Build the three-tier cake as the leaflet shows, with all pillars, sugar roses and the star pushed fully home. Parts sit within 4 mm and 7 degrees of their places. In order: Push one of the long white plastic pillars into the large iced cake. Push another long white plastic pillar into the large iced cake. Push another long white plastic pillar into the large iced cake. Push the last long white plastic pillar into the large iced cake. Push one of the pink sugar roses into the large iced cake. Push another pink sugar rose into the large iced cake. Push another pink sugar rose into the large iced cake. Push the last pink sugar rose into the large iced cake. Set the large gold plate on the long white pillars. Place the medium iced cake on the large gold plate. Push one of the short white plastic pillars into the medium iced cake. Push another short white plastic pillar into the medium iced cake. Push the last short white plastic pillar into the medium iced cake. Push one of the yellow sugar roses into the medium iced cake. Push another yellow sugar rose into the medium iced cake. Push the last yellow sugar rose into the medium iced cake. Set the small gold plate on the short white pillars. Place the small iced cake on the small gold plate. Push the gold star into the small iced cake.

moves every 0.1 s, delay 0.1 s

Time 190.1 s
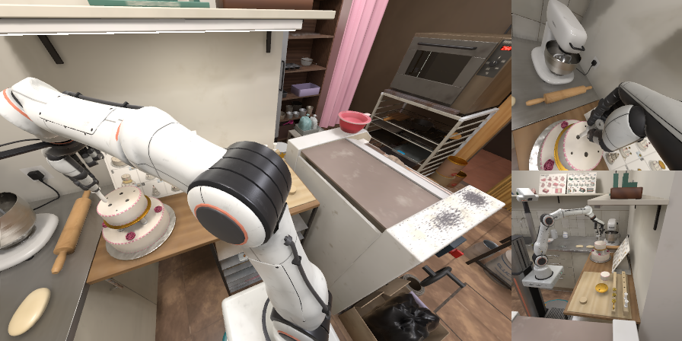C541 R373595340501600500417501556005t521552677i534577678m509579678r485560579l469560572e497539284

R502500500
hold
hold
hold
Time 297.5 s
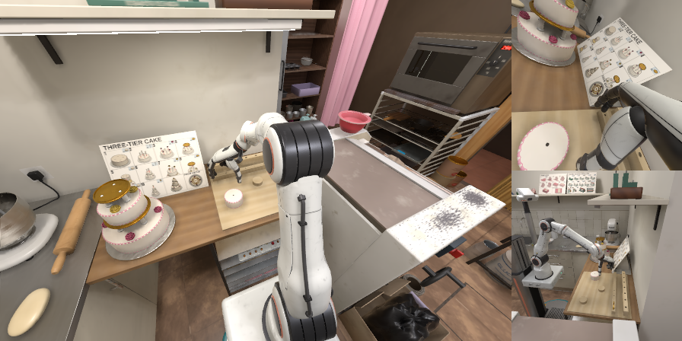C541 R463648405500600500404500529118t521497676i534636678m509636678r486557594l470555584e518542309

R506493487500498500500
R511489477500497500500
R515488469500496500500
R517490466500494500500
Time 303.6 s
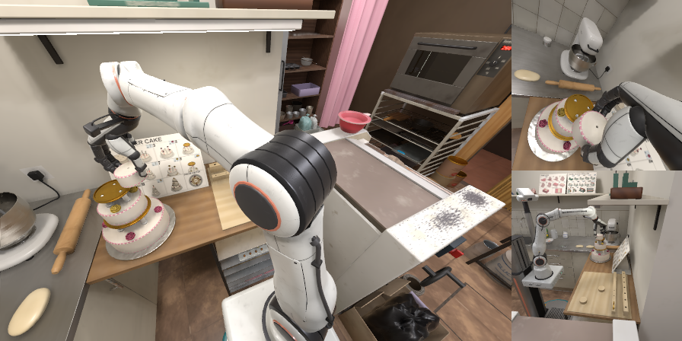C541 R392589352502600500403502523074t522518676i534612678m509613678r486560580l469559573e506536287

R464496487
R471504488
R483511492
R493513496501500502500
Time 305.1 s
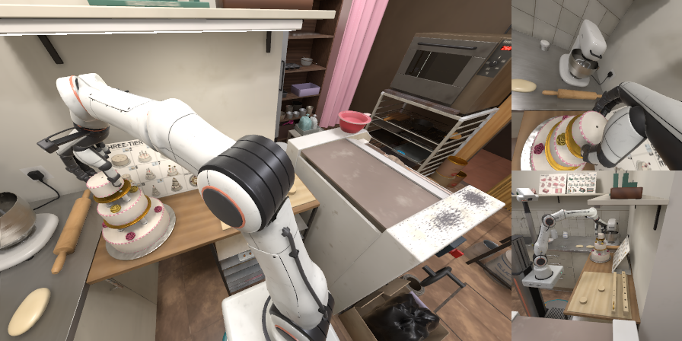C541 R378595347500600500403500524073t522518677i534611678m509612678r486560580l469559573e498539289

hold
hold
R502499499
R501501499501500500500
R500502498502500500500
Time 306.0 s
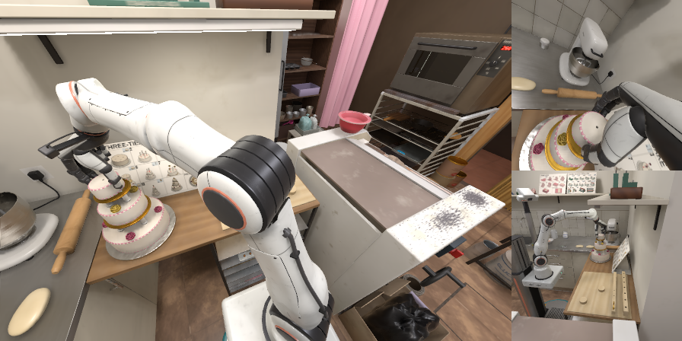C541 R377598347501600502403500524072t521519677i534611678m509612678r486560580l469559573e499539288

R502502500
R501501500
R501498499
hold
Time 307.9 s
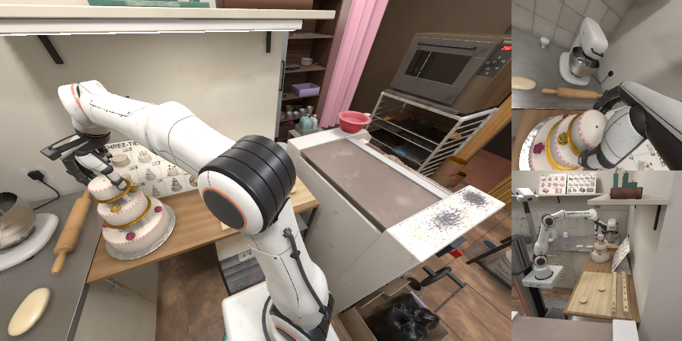C541 R377598347500600502403500524102t522505677i534628678m509628678r486558587l469556579e499539288

Rr500499506l501499504
R502496499
R502489499r500500502l500500502
R506482502l500501502
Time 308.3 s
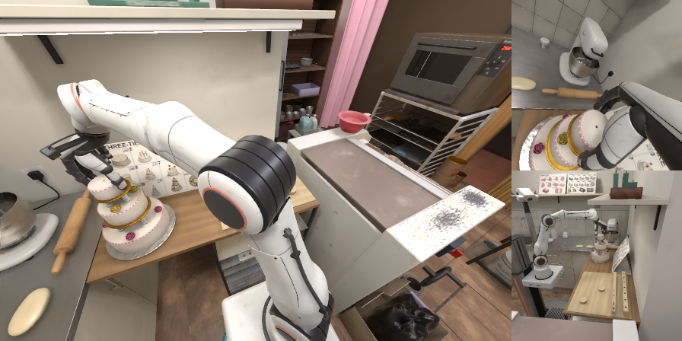C541 R378596347500600502403500524104t522504677i534628678m509629678r486557593l470555583e499539288

R514479507
R526480515500501500500
R538484525500504500500
R544490531500507500500
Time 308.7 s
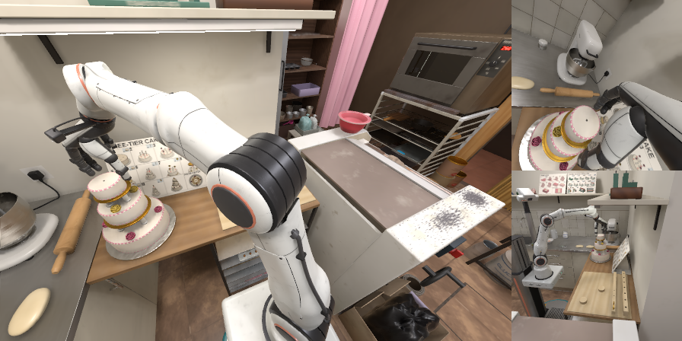C541 R388589354500600503404499526104t522504677i534628678m509629678r486557594l470556584e504537288

R545497531499508499500
R546502530500508499500
R546506529500508499500
R547509529500508499500
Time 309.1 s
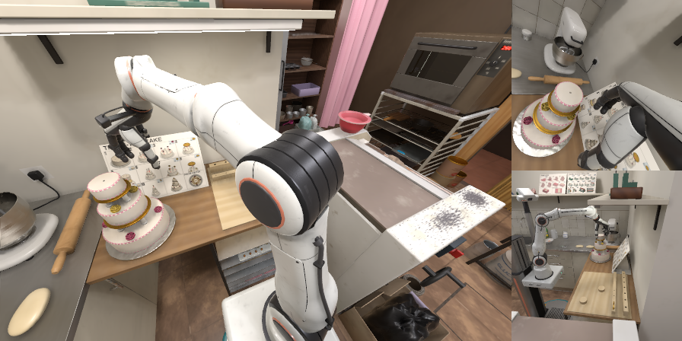C541 R407589367500600502408499538104t522504677i534628678m509629678r486557594l470556584e512535285

R547511531500508499500
R546510531500508499500
R545509531500508499500
R546509531501508499500
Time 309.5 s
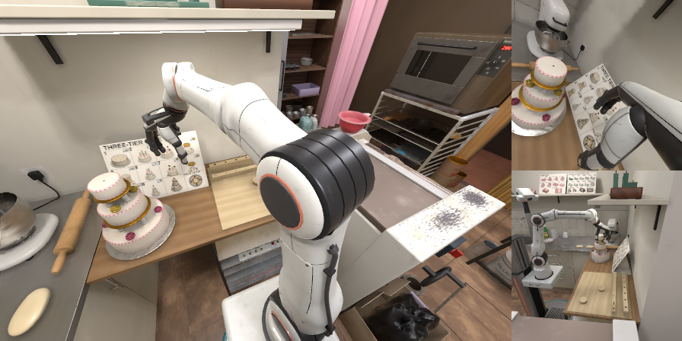C541 R427594381500600501413499549104t522504677i534628678m509629678r486557594l470556584e517534284

R545511530501508499500
R545512529500508499500
R546513531500508499500
R546513532500508499500
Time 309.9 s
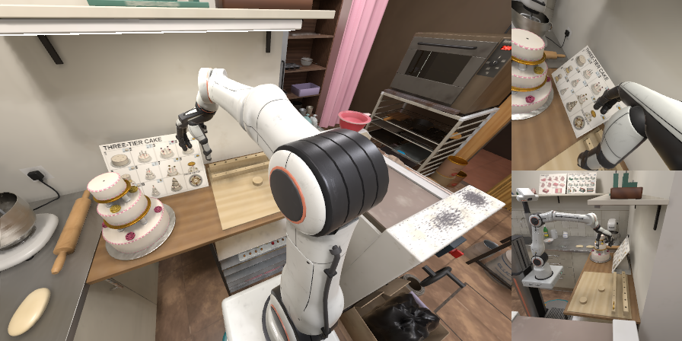C541 R446599395500600501419499559104t522504677i534628678m509629678r486557594l470556584e520534285

R545513531500508499500
R545514531501509499500
R543516529501508499500
R542517528500508499500
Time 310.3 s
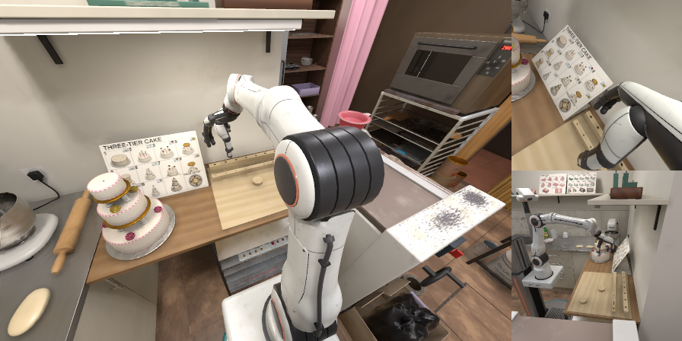C541 R465606408500600500427500569104t522504677i534628678m509629678r486557594l470556584e521535290

R544515528500508499500
R544513528501508500500
R545513529501508500500
R544513529501508499500
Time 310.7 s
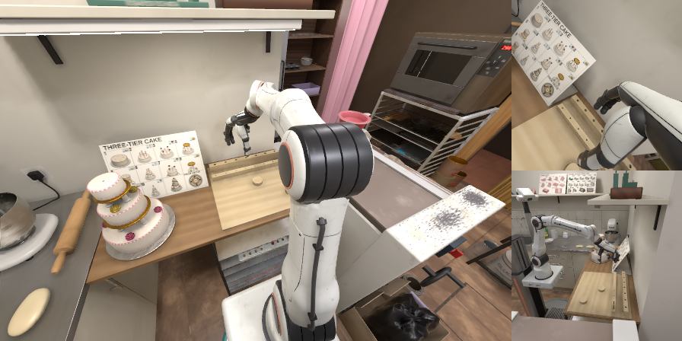C541 R484612421500600500436500577104t522504677i534628678m509629678r486557594l470556584e523537297

R545514530501509499500
R544515529501509499500
R543516528501508499500
R542517527501508500500
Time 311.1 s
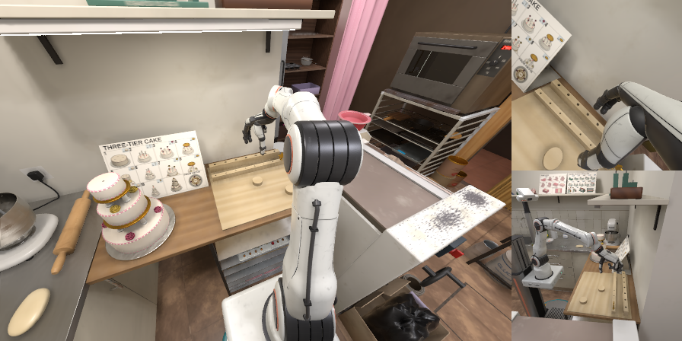C541 R504619434500600500446500584104t522504677i534628678m509629678r486557594l470556584e526540307

R543517527501508500500
R543518527501508499500
R540518527501508499500
R538519527501508499500
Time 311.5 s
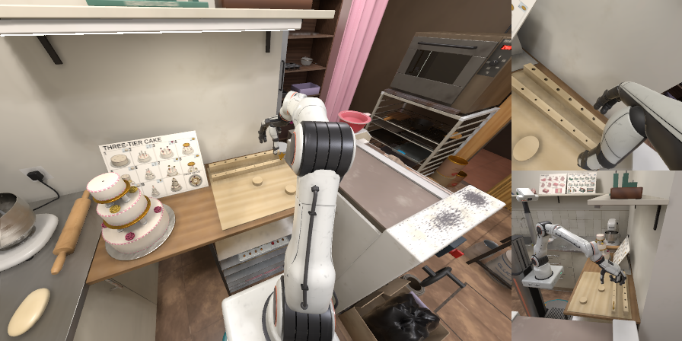C541 R522628447500600499457501590104t522504677i534628678m509629678r486557594l470556584e531547318

R537520526501507499500
R532520523501506500500
R525517517
R516512510
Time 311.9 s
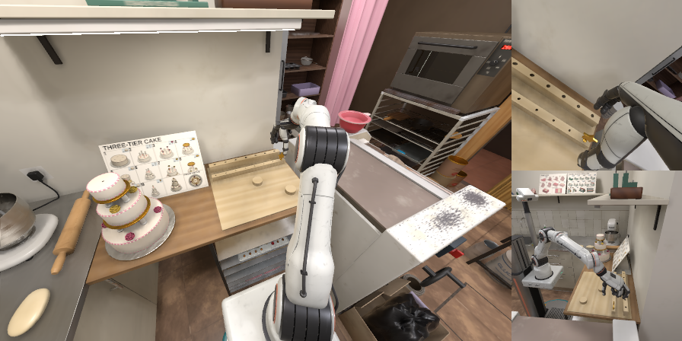C541 R536637457499600499464501593104t522504677i534628678m509629678r486557594l470556584e536555328

R509509505
R504506502
R501502500
hold
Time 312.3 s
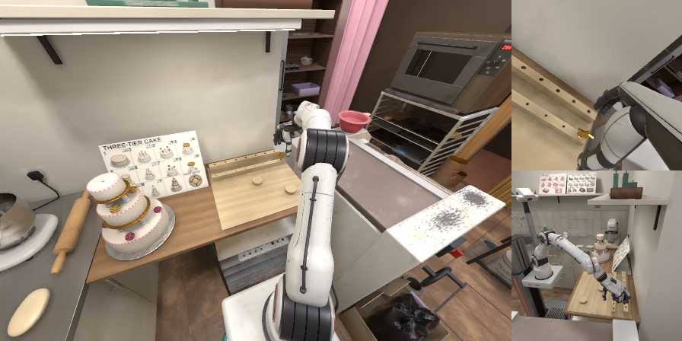C541 R539640459500600500464500593104t522504677i534628678m509629678r486557594l470556584e538557330

hold
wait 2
R499499499
R498499498
hold
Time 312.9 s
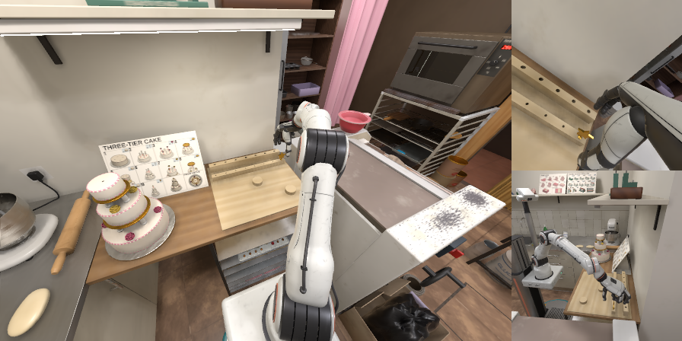C541 R539640459500600500464500593104t522504677i534628678m509629678r486557594l470556584e537556330

hold
hold
R500505499t500502500i500497500m500496500
R501511498t500508500i500491500m500490500
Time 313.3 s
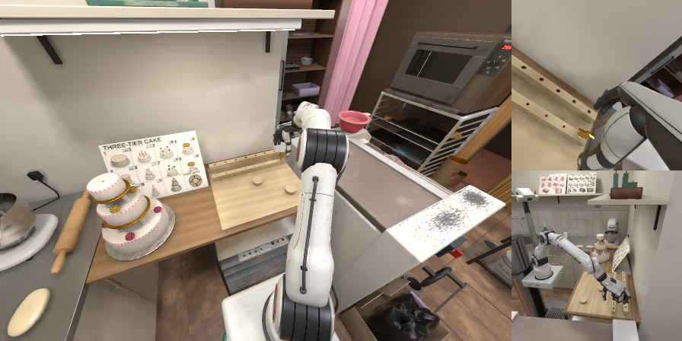C541 R539640459500600500464500593103t522504677i534628678m509628678r486557594l470556584e537556330

R501519498t500510500i500489500m500488500
R500521499t500509500i500489500m500488500
R500518500t500509500i500488500m500488500
R499510500t500509500i500488500m500488500
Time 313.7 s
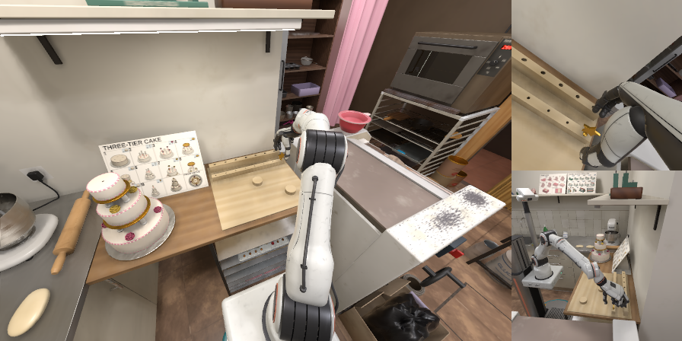C541 R539649459500600500464500593076t522516677i534613678m509612678r486557594l470556584e538558331

R499504499t500509500i500487500m500487500
Rt500509500i500487500m500487500
Rt500510500i500487500m500488500
Rt500511500i500493500m500494500
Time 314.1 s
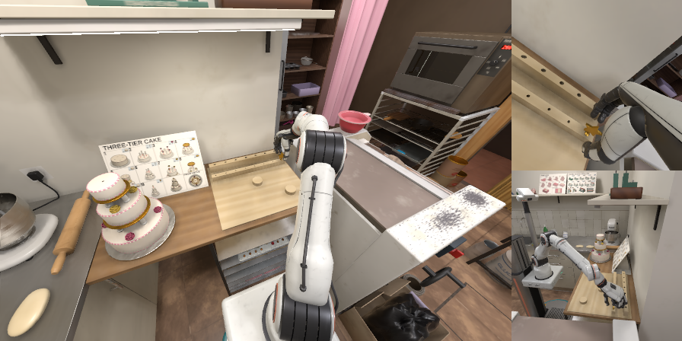C541 R539650459500600500464500593047t522528677i534596678m509595678r486557594l470556584e538558332

Rt500512500i499496500m500496500
Rt500501499i499498499m500498499
Rt500509497i499494498m500494498r500500498l501500498
Rt499504500i500496500m500497500r499500500l501500500
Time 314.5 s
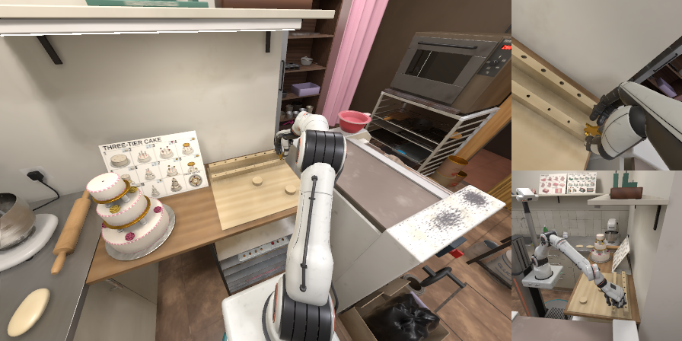C541 R539650459500600500464500593033t522537676i533590677m509590677r486557593l470556584e538558332

Rt499503501m500496501r500500501l500500501
Rt500501501i501498501m500497501
Rt500505500i500495500m500495500
Rt500506500i500494500m500494500
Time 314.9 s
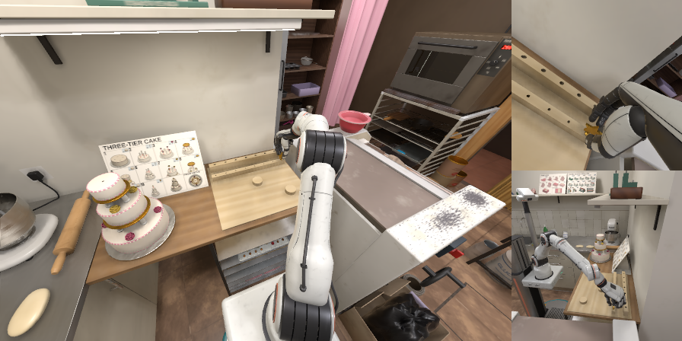C541 R539650459500600500464500593023t521542677i534586678m509585678r486557594l470556585e538558332

Rt500505500i500494500m500495500
Rt500505500i500494500m500495500
Rt500505500i500494500m500494500
Rt500505500i500494500m500495500
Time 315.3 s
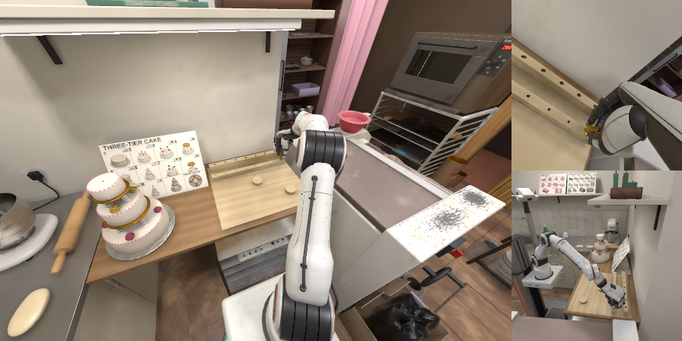C541 R539650459500600500464500593008t522549677i534578678m509578678r486557594l470556585e538558332

Rt500505500i500495500m500495500
Rt500503500
R500499499t500505498i499497498m500498498r500500499l501500499
Rt501509497i499496498m500497497r500500496l501500496
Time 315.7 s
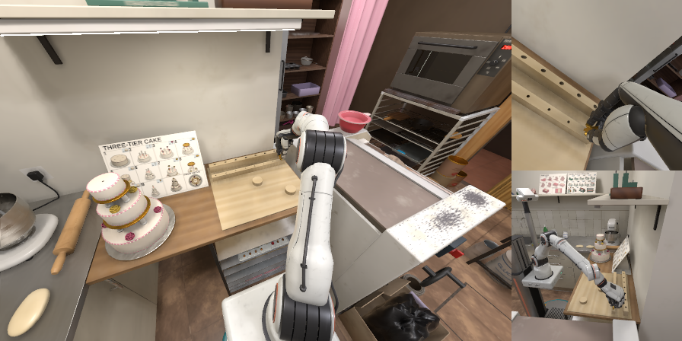C541 R539650459500600500464500593003t521551677i534575679m509575679r486557594l470556585e538558332

hold
Ri499496499m499495499r500500496l501501496
Rr500500496l501501496
R500497499r500500496
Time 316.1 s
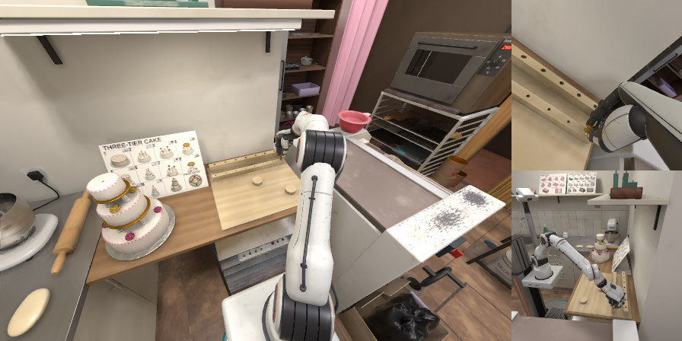C541 R539650459500600500464500593002t522552677i534575678m509575678r486557588l470557579e538558332

R500491499m500496498r499501496l500501497
R499483499r499501496l500501497
R498474498
R495466496r500501496l500501497
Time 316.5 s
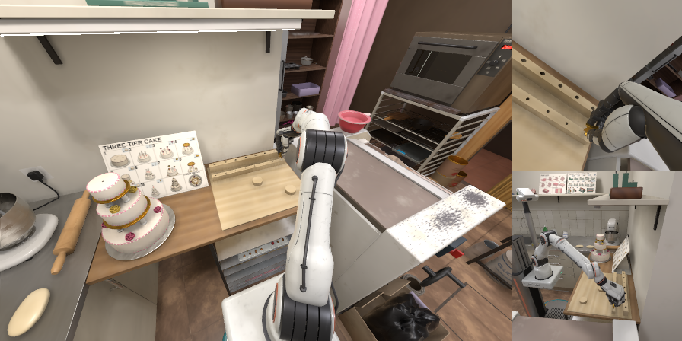C541 R538644459500600500464500593002t522551677i534575678m509574678r486557584l470558575e537557330

R485462489
R473463481
R465466475r500502498l500501499
R463471473
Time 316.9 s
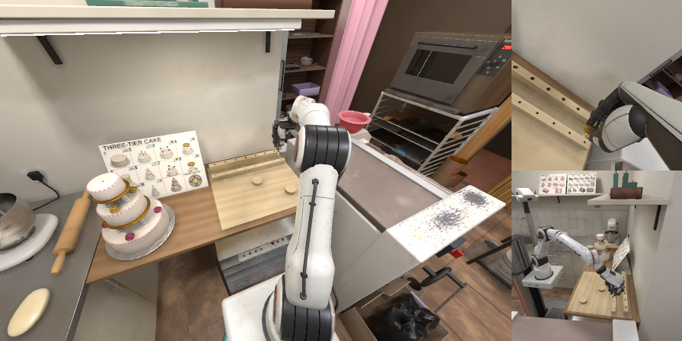C541 R528629452500600501465499594002t522551677i534575678m509574678r486559581l469559573e533549321

R460474472
R460476472r499502499
R460476471
R461477471499499500500
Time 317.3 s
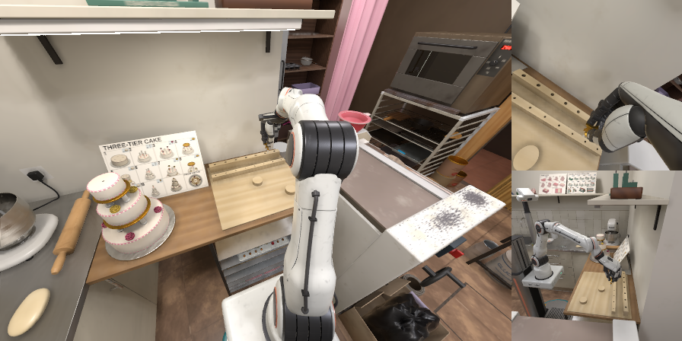C541 R511618440500600501465499594002t522551677i534575678m509574678r486561579l469560573e527541308

R460479472
R460481473
R458480471
R457478470
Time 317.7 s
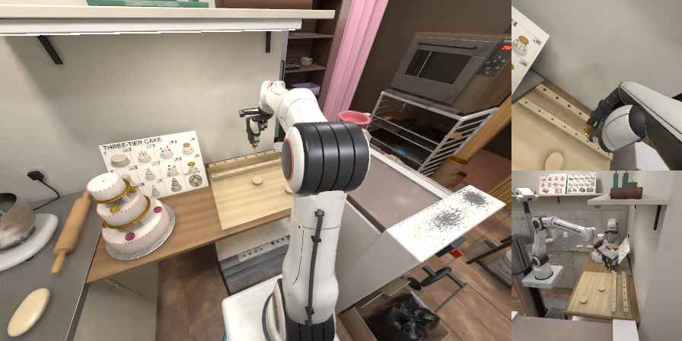C541 R494609428500600501464500593002t522551677i534575678m509574678r486561579l469560573e523536296

R458478470
R459480471
R459481471
R459481470
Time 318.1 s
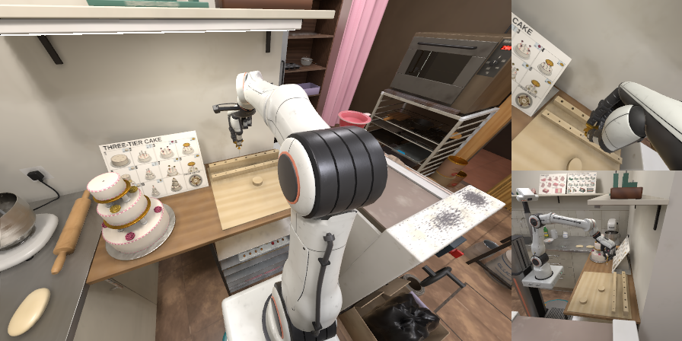C541 R475600415501600501464500593002t522551677i534575678m509574678r486561579l469560573e522534287

R458482470
R457484470
R457484470499499500500
R456483470
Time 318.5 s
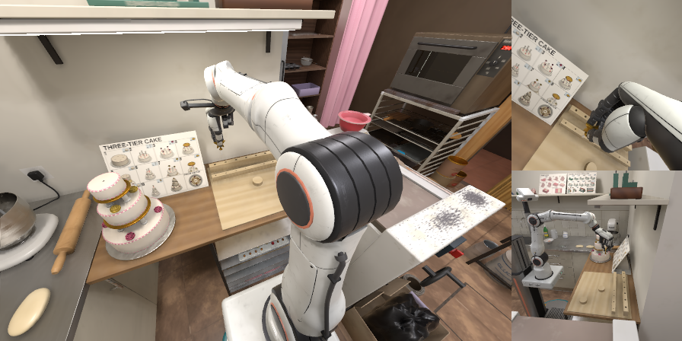C541 R456593402501600501464500593002t522551677i534575678m509574678r486561579l469560573e521533282

R457483472
R457484472
R459486472
R460486472
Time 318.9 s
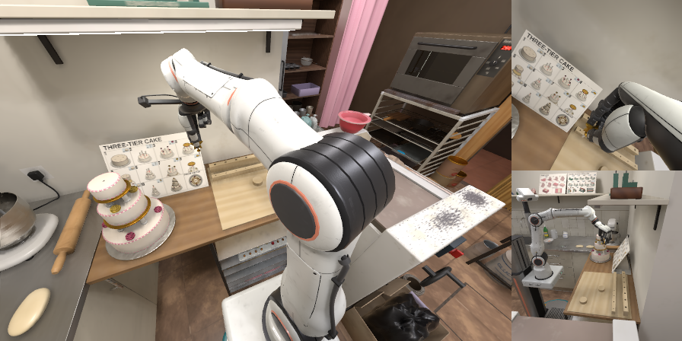C541 R437586390501600501464500593002t522551677i534575678m509574678r486561579l469560573e518533281

R460486472
R459487471
R459486470
R459486469
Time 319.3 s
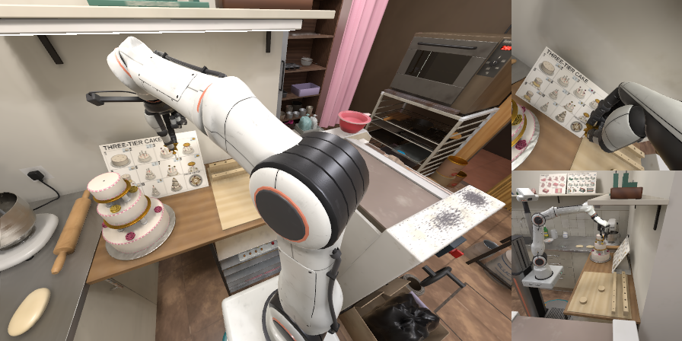C541 R418581377501600500464500593002t522551677i534575678m509574678r486561579l469560573e513534282

R459486470
R458487469499499501500
R458487471
R459488474
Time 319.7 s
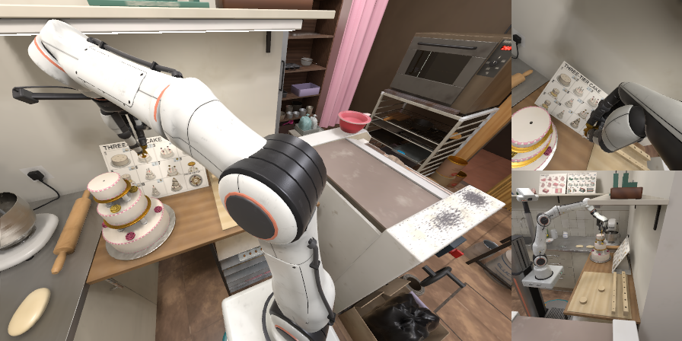C541 R400575364501600500464500593002t522551677i534575678m509574678r486561579l469560573e503537284

R460490475
R463493477
R469496478
R475498479
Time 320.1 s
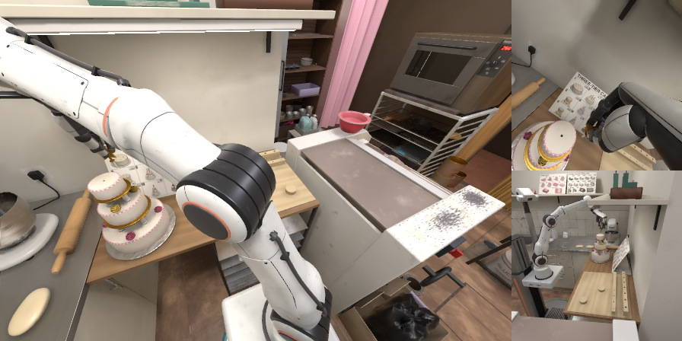C541 R383572353501600500463500593002t522551677i534575678m509574678r486561579l469560573e490542286

R483502484500499501500
R488506488
R494508494
R499507498
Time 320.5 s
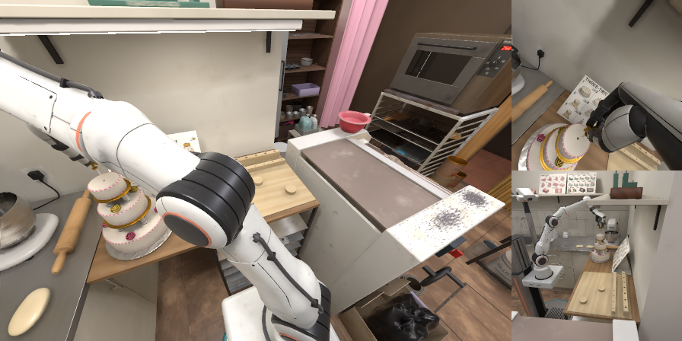C541 R376574348501600500463500593002t522551677i534575678m509574678r486561579l469560573e486544286

R502504500
hold
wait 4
R503499500
R504499500
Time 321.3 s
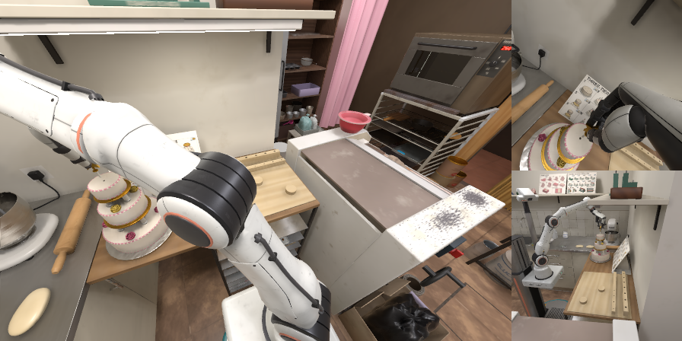C541 R376576348500600500463500593002t522551677i534575678m509574678r486561579l469560573e487544285

hold
hold
hold
hold
R502501498502500501500
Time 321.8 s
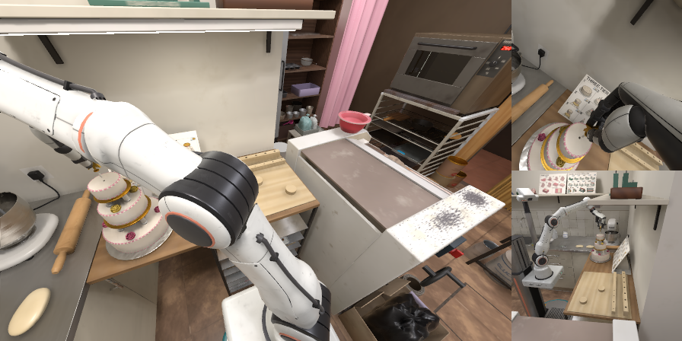C541 R377576348500600500463500593002t522551677i534575678m509574678r486561579l469560573e487543285

R503503496503500502500
R503503495503500502500
R502503497502500501500
R502503499
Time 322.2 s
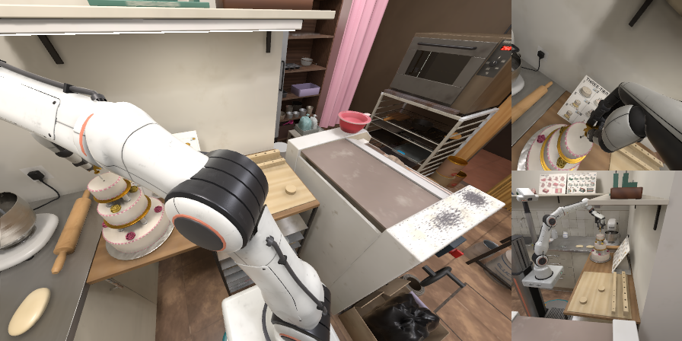C541 R377578347498600504463496593002t522551677i534575678m509574678r486561579l469560573e491541283

R502502500
R502501501
R502502501
R502503500
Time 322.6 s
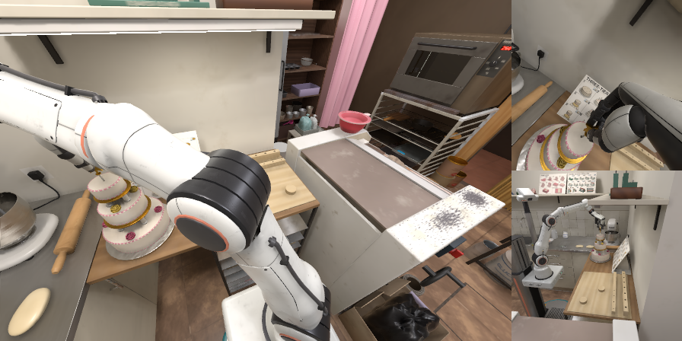C541 R377579348498600504463496593002t522551677i534575678m509574678r486561579l469560573e491541283

R502504499
R501504499
R501504499
R502504499
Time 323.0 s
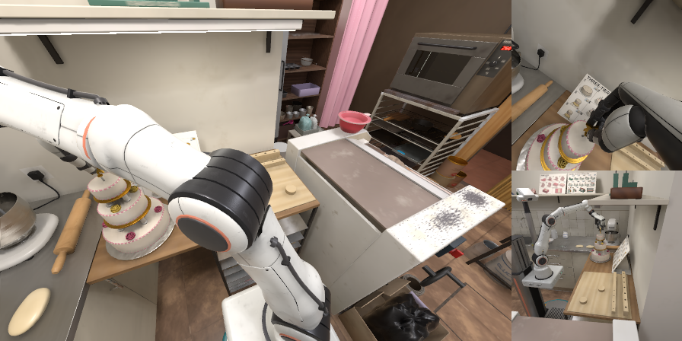C541 R377581348498600504463496593002t522551677i534575678m509574678r486561579l469560573e492541283

R502504499
R502504500
R502504500
R502504500
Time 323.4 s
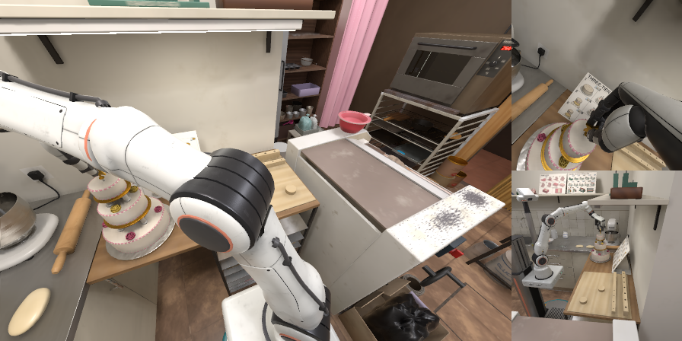C541 R378583348498600504463496593002t522551677i534575678m509574678r486561579l469560573e492540283

R502504499
R502504499
R502503499
hold
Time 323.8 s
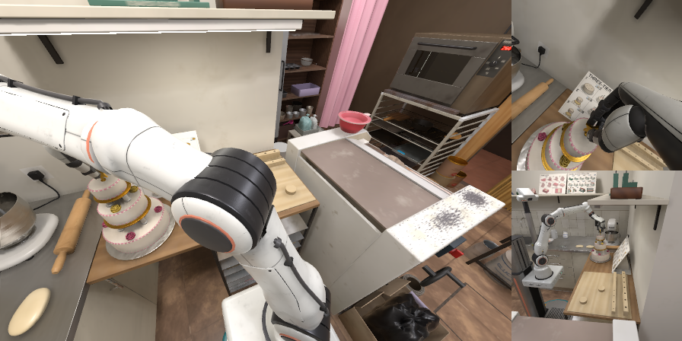C541 R378586347498600504463496593002t522551677i534575678m509574678r486561579l469560573e493540282

R502499500
hold
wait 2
R502500500
R502501500
